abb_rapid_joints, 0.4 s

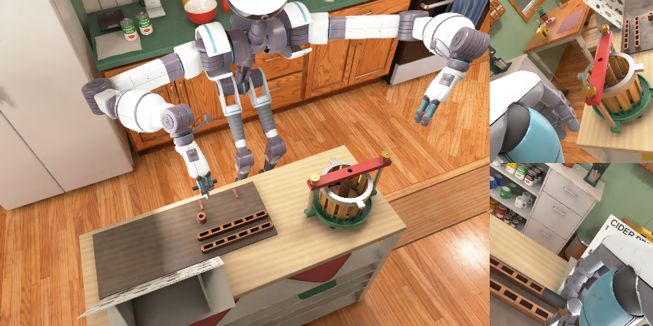R joints 114 83 -70 120 74 -74 40, 647 -426 243, 1 0 -100, 100 -1 1, 16, tips 22 40 153, 34 78 154, 9 77 154. L joints 127 62 -73 86 111 -81 -29, 756 365 357, 0 0 -100, -55 84 0, 45, tips 22 -25 153, 34 -90 155, 9 -91 155. Torso joints 416. Base. Camera 1396 -500 1252, -60 18 -78, 36 93 -6
T_ROB_R: MoveAbsJ [113.9,82.9,-70.3,120.3,73.8,-73.6,39.7], vmax, fine, tool0;
T_ROB_R: g_MoveTo 16.5;
T_ROB_R: Set_thumb [22.0,40.5,152.8];
T_ROB_R: Set_index [33.9,78.2,154.4];
T_ROB_R: Set_middle [9.2,76.6,154.1];
T_ROB_L: MoveAbsJ [126.5,61.6,-73.4,86.0,110.9,-81.2,-28.8], vmax, fine, tool0;
T_ROB_L: g_MoveTo 44.6;
T_ROB_L: Set_thumb [21.8,-25.4,153.0];
T_ROB_L: Set_index [33.9,-90.4,154.7];
T_ROB_L: Set_middle [9.0,-90.5,154.5];
Set_torso [416.4];
Set_base [0.0,0.0,0.0];

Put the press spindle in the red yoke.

T_ROB_R: MoveAbsJ [125.7,71.0,-76.1,122.3,73.4,-83.2,52.4], vmax, fine, tool0;
T_ROB_R: g_MoveTo 1.9;
T_ROB_R: Set_thumb [22.9,52.2,149.7];
T_ROB_R: Set_index [32.9,71.2,152.2];
T_ROB_R: Set_middle [9.0,71.2,151.8];
T_ROB_L: MoveAbsJ [126.1,61.6,-73.0,86.0,110.8,-81.3,-28.9], vmax, fine, tool0;
T_ROB_L: Set_thumb [21.6,-25.6,153.0];
T_ROB_L: Set_middle [9.1,-90.6,154.6];
Set_torso [417.2];
